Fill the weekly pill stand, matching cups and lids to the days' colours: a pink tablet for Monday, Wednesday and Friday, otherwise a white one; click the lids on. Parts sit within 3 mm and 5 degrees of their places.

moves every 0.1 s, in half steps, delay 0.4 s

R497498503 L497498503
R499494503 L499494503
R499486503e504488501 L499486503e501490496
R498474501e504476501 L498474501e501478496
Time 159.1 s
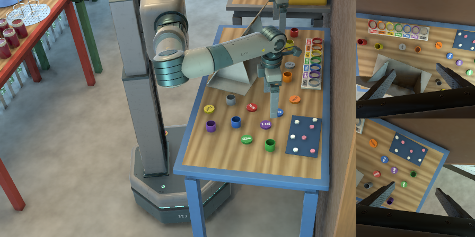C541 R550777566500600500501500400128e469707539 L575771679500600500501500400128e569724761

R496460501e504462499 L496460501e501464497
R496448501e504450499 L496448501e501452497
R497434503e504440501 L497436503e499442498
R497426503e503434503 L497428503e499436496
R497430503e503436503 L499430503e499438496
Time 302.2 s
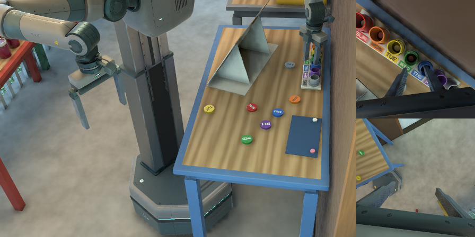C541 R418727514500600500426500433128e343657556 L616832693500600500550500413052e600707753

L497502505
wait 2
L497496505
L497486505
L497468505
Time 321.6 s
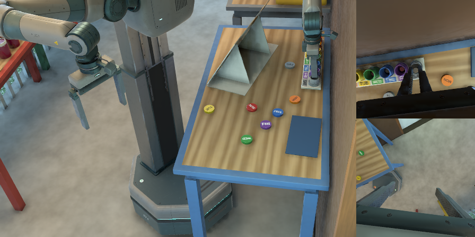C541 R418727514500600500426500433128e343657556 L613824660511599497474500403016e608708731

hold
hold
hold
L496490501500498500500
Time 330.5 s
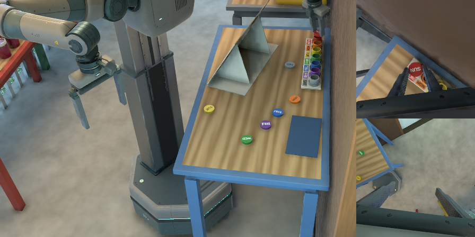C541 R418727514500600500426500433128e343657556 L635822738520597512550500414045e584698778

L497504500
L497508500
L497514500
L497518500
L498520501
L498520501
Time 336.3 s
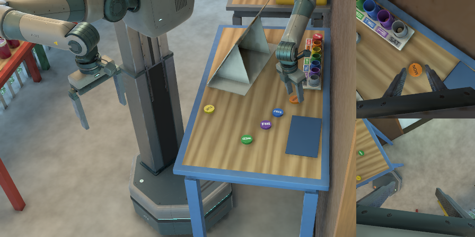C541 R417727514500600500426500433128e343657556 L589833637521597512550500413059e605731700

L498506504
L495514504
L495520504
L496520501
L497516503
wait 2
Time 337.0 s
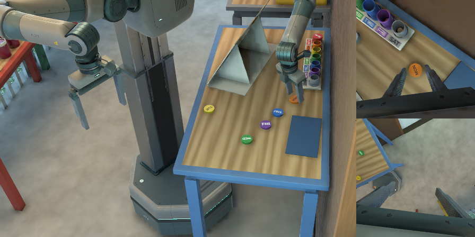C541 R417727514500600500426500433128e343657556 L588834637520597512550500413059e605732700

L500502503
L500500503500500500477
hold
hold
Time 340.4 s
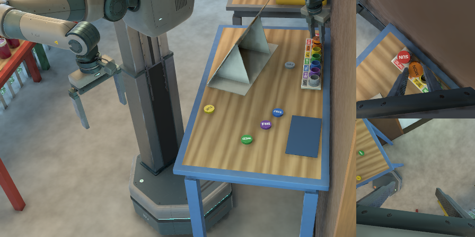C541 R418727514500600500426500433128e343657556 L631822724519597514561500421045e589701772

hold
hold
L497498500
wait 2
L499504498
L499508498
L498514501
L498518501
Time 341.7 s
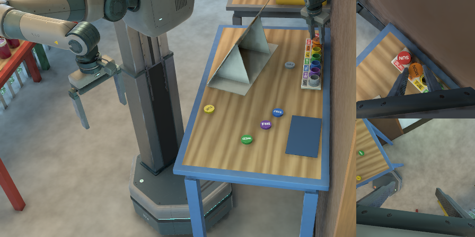C541 R418727514500600500426500433128e343657556 L631824725519597514561500421045e589701772

L498512501
hold
L497504500
L497498500501500502514
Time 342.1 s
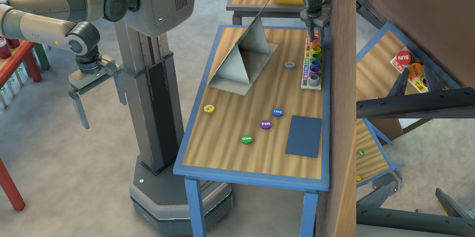C541 R418727514500600500426500433128e343657556 L631827725519597514561500421045e590703770

L497498503
hold
hold
hold
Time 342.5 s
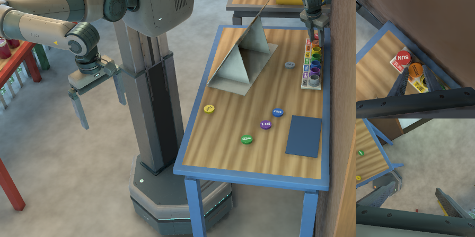C541 R417727514500600500426500433128e343657556 L631828725519597514561499421046e590703770

hold
hold
hold
L497486500
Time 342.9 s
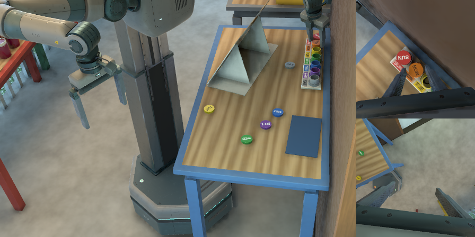C541 R418727514500600500426500433128e343657556 L630828725519597515561500421059e590703770

L492472494498502501500
L476458478497510503500
L457452458495520504500
L437456428497532505500
L423462405495540507500
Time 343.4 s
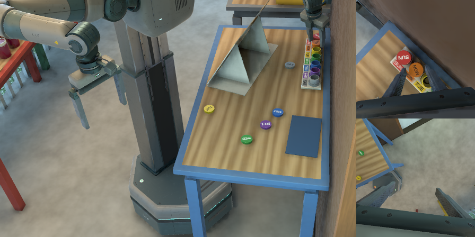C541 R418727514500600500426500433128e343657556 L630827725519597515561500421059e590703770

L412474391495546509500
L406480388496548511500
L403484391496548511500e531518456
L402486392497544513500
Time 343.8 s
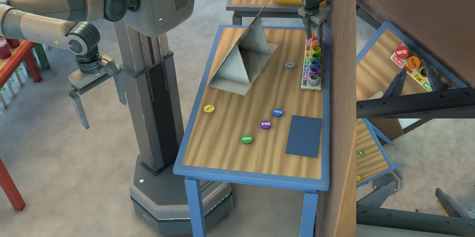C541 R418727514500600500426500433128e343657556 L626822721518598512556500417059e588701772

L399486392497540513500
L395490390497536513500
L393492388497532513500
L392492387497528513500
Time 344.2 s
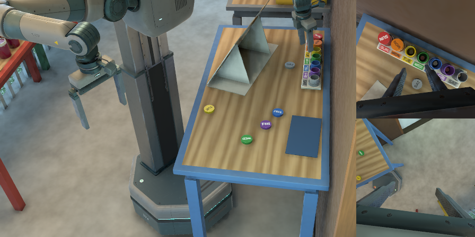C541 R418727514500600500426500433128e343657556 L611817702515599505530500405059e591703768

L392492390499522514500e544538390
L394494393500518513500e542538382
L394492393500514513500e537538373
L393492394499510511500e529542366
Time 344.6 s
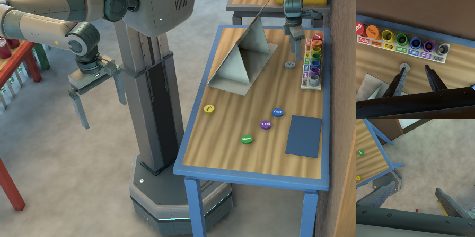C541 R418727514500600500426500433128e343657556 L597816686510599502512500401059e598708757

L393492394499510511500e523540363
L393494397500514513500
L386500405500520513500
L376508414500528513500
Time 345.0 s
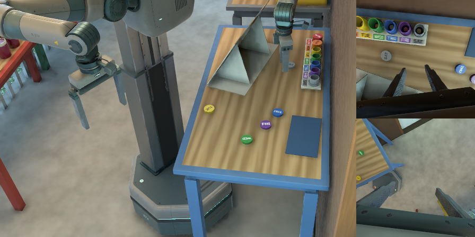C541 R418727514500600500426500433128e343657556 L579815666503600500499500400059e604714739

L366514427502538514500
L362518438502546514500
L362522454503556513500e471544357
L359526469505564512500e461546357
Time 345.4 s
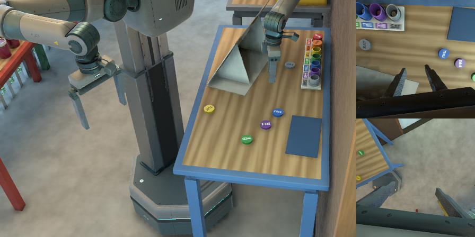C541 R418727514500600500426500433128e343657556 L562814649496600501492500400059e608721717

L357530479505572512500e449548355
L352536488506578510500e436552352
L350542493506582510500
L352546498508582509500
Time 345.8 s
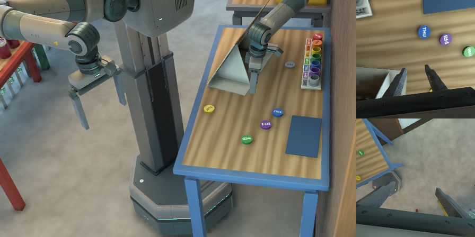C541 R417727514500600500426500433128e343657556 L541817638490599504469500405059e605729695

L365548501508574506500
L386548501508564506500
L419544503504546505500
L450536503503530503500
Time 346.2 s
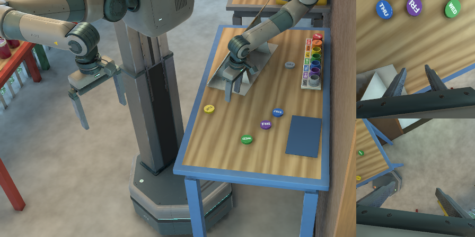C541 R417727514500600500426500433128e343657556 L518822635487598512433500426059e596737671

L474522503
hold
hold
hold
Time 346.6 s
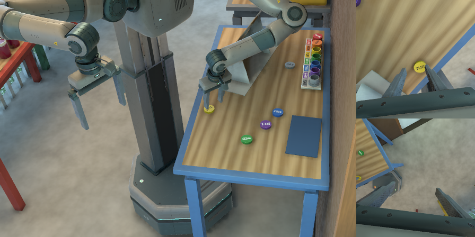C541 R417727514500600500426500433128e343657556 L499830634490597521410501455059e581745652

hold
L500508503
L498514504
L498520504
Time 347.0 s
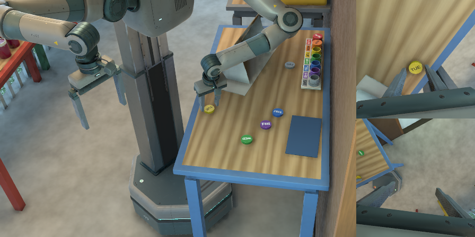C541 R417727514500600500426500433128e343657556 L495833634491597522408500461059e578747649

L497518503
L498514501
L500508503
hold
hold
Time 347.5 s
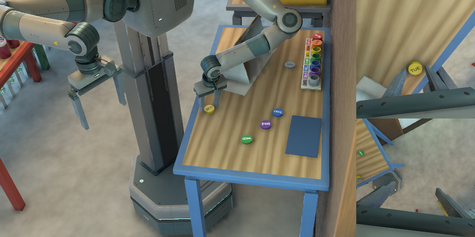C541 R417727514500600500426500433128e343657556 L495835634491597522408500461059e578749650

hold
L503498503500500500477
hold
hold
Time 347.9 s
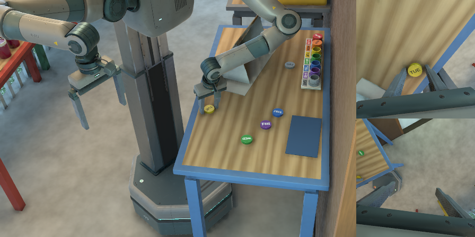C541 R417727514500600500426500433128e343657556 L495837634491597522408500461059e577750650

hold
hold
hold
L500498503
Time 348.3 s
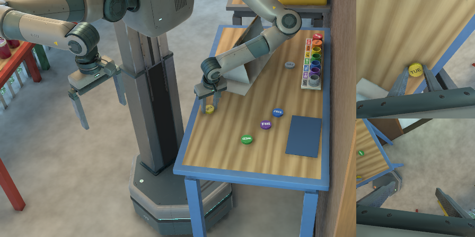C541 R417727514500600500426500433128e343657556 L495837634491597522408500461045e577750650

hold
L501498504
hold
L501498504
L501498504
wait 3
L503488503
L510478502500494500500
L534464500500480500500
L565458500500464500500
L598456504500446500500
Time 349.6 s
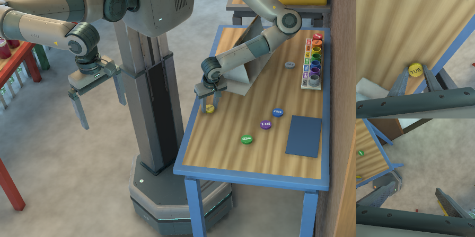C541 R417727514500600500426500433128e343657556 L495837635491597522408500461045e578749650

L621458508500432500500
L635460509500422500500
L641464510498418501500
L643468515500416500500
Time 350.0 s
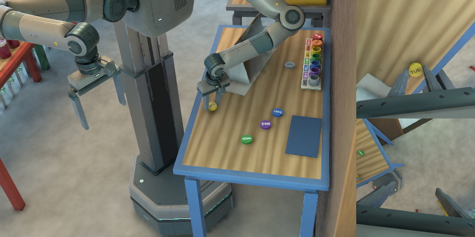C541 R417727514500600500426500433128e343657556 L500832635489597521411500453045e582746654

L641472525500416500500
L641476538500414500500e548444669
L640478552499414498500
L636478563499414498500
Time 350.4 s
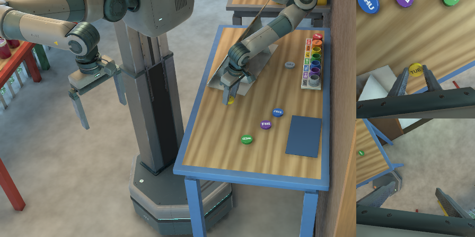C541 R418727514500600500426500433128e343657556 L520826636481597515436500423045e597739675

L630478574500414500500
L623482582500416500500
L617486587500418500500
L614490592499418498500
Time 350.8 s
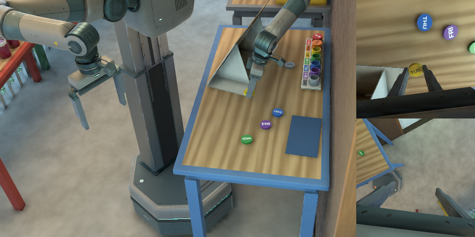C541 R417727514500600500426500433128e343657556 L542822640476597505479500402045e605730702

L614492598500420500500
L613492601500420500500
L613490604500420500500
L615492602500420497500
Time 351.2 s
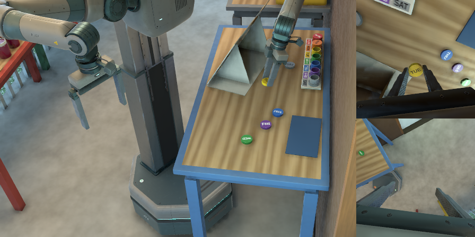C541 R418727514500600500426500433128e343657556 L560820651476597495520500402045e605722730

L615496602500418497500
L612500602500418497500
L610500601500418500500
L608498600500418500500
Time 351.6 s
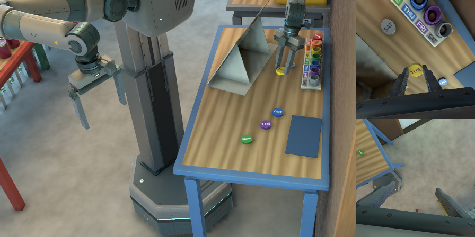C541 R418727514500600500426500433128e343657556 L580818668481597484564500424045e599713753

L608496600500416500500
L606496604500416497500
L604500606500416497500
L594508599500424497500
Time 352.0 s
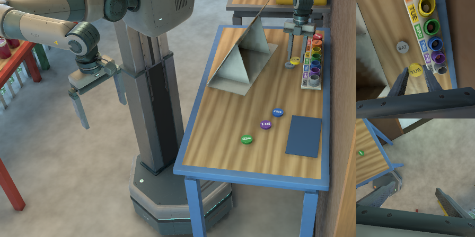C541 R418727514500600500426500433128e343657556 L598818684490597478591500460045e592705767

L580516587500432500500
L558520563500450500500
L538520542502468499500
L518514524
